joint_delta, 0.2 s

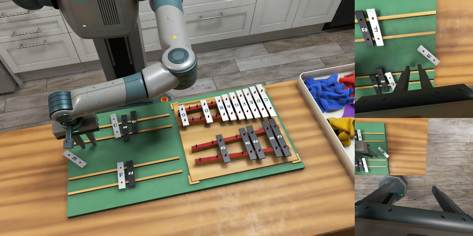R joints -16 135 28 111 132 -80 35, 480 -365 1140, 0 0 -100, 0 -100 0, 128. L joints 88 10 -92 88 96 -88 89, 568 -48 858, -13 -3 -99, 19 -98 0, 28. Torso joints 631. Base. Camera 1095 259 1727, -57 1 -82, 6 100 -3

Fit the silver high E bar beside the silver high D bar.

L502501500504499501520500 B500500500
